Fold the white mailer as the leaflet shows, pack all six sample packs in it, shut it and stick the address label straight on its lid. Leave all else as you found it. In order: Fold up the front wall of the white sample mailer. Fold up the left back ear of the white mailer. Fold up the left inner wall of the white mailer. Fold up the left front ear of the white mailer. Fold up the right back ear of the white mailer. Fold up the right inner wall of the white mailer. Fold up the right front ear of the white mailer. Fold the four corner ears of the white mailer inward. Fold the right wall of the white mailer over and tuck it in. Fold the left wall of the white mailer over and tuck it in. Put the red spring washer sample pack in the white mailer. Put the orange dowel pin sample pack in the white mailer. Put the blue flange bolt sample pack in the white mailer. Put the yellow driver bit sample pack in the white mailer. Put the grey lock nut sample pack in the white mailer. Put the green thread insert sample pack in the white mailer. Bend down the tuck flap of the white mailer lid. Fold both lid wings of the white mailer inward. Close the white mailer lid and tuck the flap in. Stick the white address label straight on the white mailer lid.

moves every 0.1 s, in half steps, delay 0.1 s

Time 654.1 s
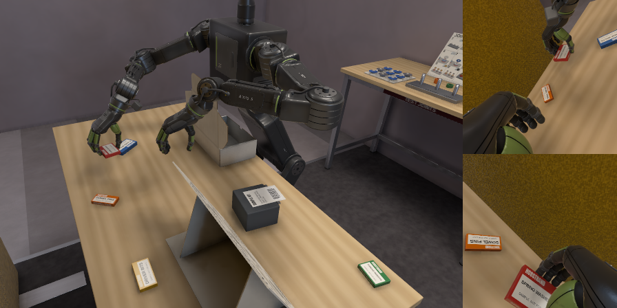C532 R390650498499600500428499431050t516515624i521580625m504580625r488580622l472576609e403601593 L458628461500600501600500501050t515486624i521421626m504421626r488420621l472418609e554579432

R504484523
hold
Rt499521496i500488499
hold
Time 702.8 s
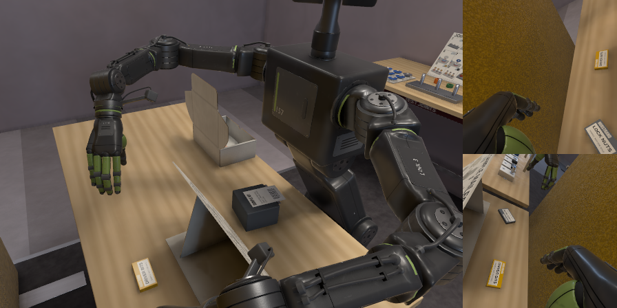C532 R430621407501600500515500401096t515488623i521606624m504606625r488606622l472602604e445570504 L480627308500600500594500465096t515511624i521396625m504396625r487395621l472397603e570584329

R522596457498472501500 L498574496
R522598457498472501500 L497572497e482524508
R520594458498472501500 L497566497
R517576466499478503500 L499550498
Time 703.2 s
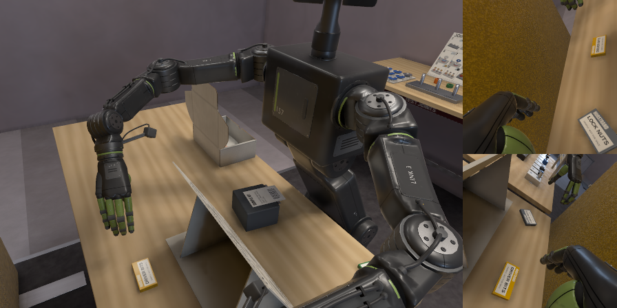C532 R435645396501600500538500408096t515488623i521606624m504606625r488606622l472602604e447588486 L479646307500600500594500465096t515511624i521396625m504396625r487395621l472397603e567591330

R513554476499484503500 L498534501
R508526490 L501514502
R504506500500498500500 L502502504
hold
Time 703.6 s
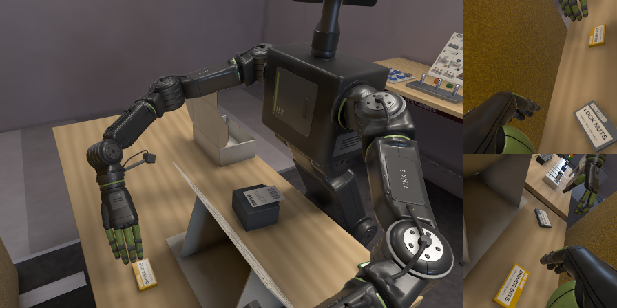C532 R438656391500600500547500412096t515488623i521606624m504606625r488606622l472602604e450593480 L479653306500600501594501465096t515511624i521396625m504396625r487395621l472397603e566593331

hold
hold
hold
L500496504
L500494504
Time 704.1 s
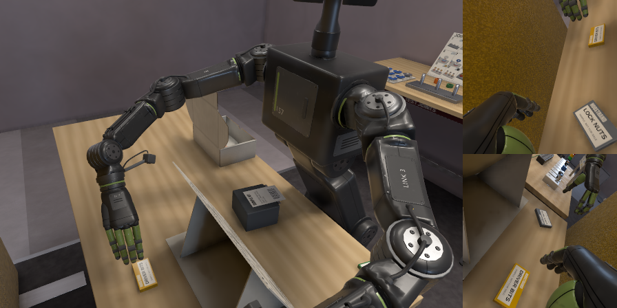C532 R438656391500600500547500412096t515488623i521606624m504606625r488606622l472602603e450592480 L479653306500600500594501465096t515511624i521396625m504396625r487395621l472397603e566593331

hold
hold
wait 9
R511524491e510506482 L502524528504502498500
R524550480 L504552551509504496500
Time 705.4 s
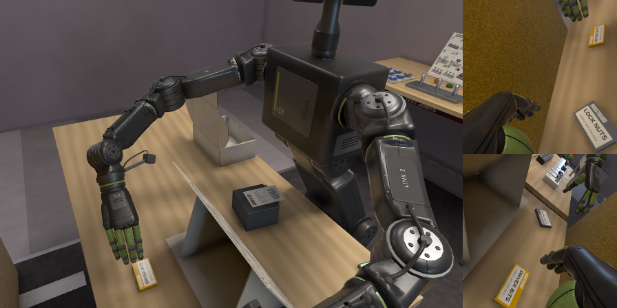C532 R438656391500600500547500412096t515488623i521606624m504606625r488606622l472603603e450593479 L478653307500600501594501465096t515511624i521396625m504396625r487395621l472397603e566594331

R530560475 L504568562513504494500
R525558478 L504564557513504494500
R519556485 L507560558507504497500
R512552492 L510554555504502498500
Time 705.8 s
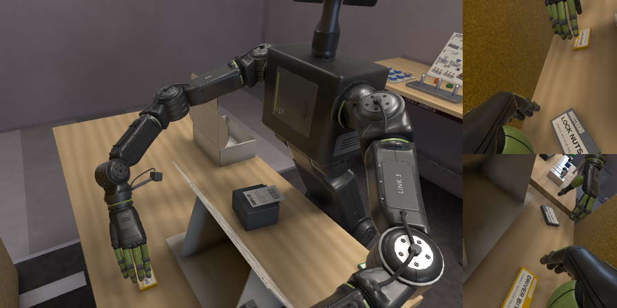C532 R443669385500600500547500412096t515488623i521606624m504606625r488606622l472603603e456600472 L479668319504599509592500462096t515511624i521396625m504396625r487395621l472397603e566601334

R506542499 L509544535
R503530501 L505534515
R501514502 L502518504
hold
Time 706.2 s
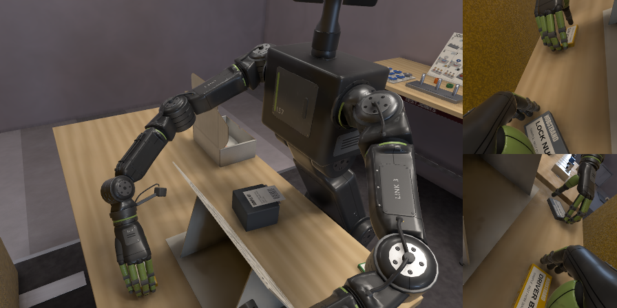C532 R444678384500600500547500412096t515488623i521606624m504606625r488606622l472603603e459605469 L481677325504599510592500461096t515511624i521396625m504396625r487395621l472397603e566605335

hold
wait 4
R502496504
hold
hold
